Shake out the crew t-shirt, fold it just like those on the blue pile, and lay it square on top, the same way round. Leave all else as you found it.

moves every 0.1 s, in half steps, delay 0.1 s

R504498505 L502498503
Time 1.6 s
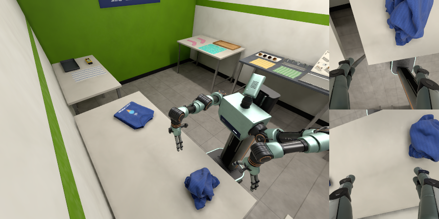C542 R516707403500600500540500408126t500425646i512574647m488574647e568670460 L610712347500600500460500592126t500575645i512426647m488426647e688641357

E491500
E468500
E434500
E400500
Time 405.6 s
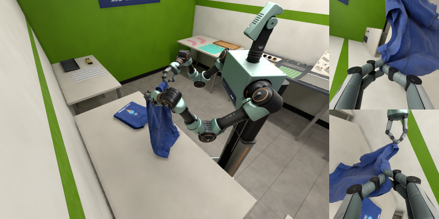C542 R501634471444547432435424500000t500495642i512507644m488508644e574671534 L476634422447553566552582476000t500504641i512492645m488494644e558664386

hold
R502496498
hold
B500499499
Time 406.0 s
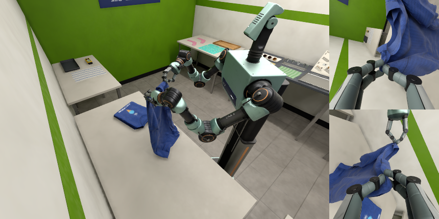C542 R501634471444547432436424500000t500495642i512507644m488508644e574671533 L476634422447553566552582476000t500504641i512492645m488494644e558664386

B504492496
L504496500 B510480490
B516465483
B520454478
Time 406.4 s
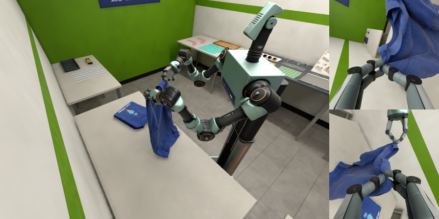C542 R499633478442547434436423501000t500495642i512507644m488508644e573671541 L473634430448552568551582475000t500504641i512492645m488494644e553664395

B523447475
B524446475
B522451477
B517461481
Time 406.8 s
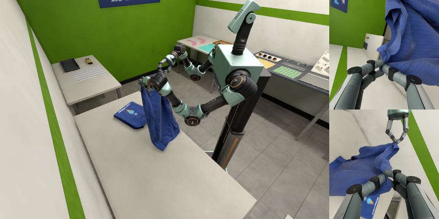C542 R490635513438547437436424507000t500495642i512507644m488508644e570671566 L461634467453554570550582471000t500504641i512492645m488494644e540664421

B511474487
hold
hold
hold
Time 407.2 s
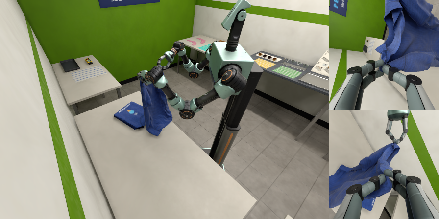C542 R489634522436547439436424508000t500495642i512507644m488508644e569671573 L459634476455554571549582470000t500504641i512492645m488494644e537665430

hold
hold
hold
hold
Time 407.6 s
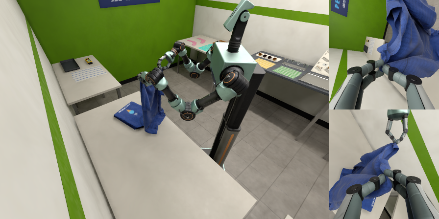C542 R489634520436547439436424508000t500495642i512507644m488508644e570671574 L460634474455553572549582470000t500504641i512492645m488494644e537664430

hold
hold
hold
hold
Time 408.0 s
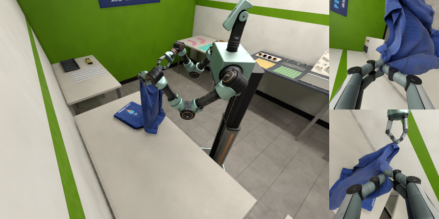C542 R489634521436547439436424508000t500495642i512507644m488508644e570671574 L460634475455553572549582470000t500504641i512492645m488494644e537664430

hold
hold
hold
hold
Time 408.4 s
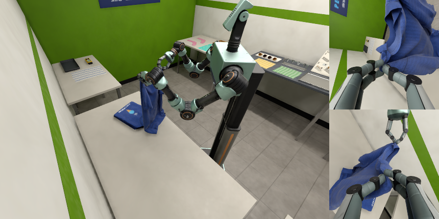C542 R489634521436547439436424508000t500495642i512507644m488508644e570671574 L460634474455553572549582470000t500504641i512492645m488494644e537664430

hold
hold
hold
hold
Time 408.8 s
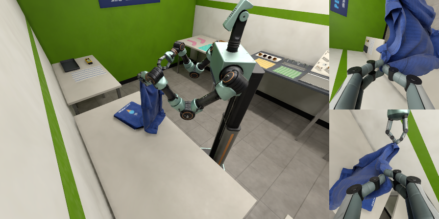C542 R489634520436547439436424508000t500495642i512507644m488508644e570671574 L460634474455553572549582470000t500504641i512492645m488494644e537664430

hold
hold
hold
hold
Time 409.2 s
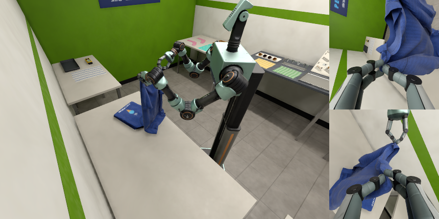C542 R489634520436547439436424508000t500495642i512507644m488508644e570671574 L460634474455553572549582470000t500504641i512492645m488494644e537664430

hold
hold
hold
hold
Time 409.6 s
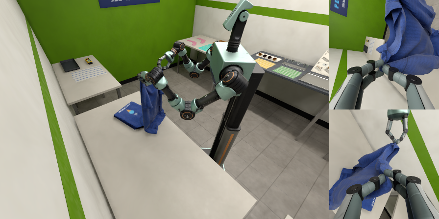C542 R489634520436547439436424508000t500495642i512507644m488508644e570671574 L460634474455553572549582470000t500504641i512492645m488494644e537664430

hold
hold
hold
hold
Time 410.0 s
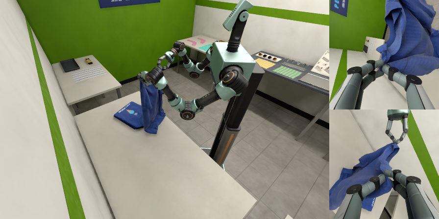C542 R489634520436547439436424508000t500495642i512507644m488508644e570671574 L460634474455553572549582470000t500504641i512492645m488494644e537664430

hold
hold
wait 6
R502502496 L502494496
R500506494 L500490494
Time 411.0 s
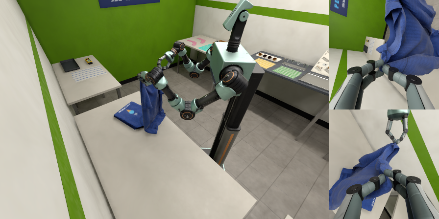C542 R489634520436547439436424508000t500495642i512507644m488508644e570671573 L460634474455553572549582470000t500504641i512492645m488494644e537664430

R497508492 L499488492
R497508492 L499488490
R499508492 L499488492
R499508492 L499486492
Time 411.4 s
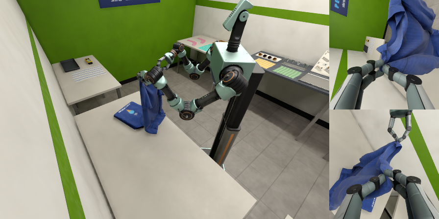C542 R488636519436547439436424508000t500495642i512507644m488508644e570673569 L459632473455553571549582470000t500504641i512492645m488494644e535663428

R499508492 L500486494
R499506492 L499488492
hold
R502500498 L502496496
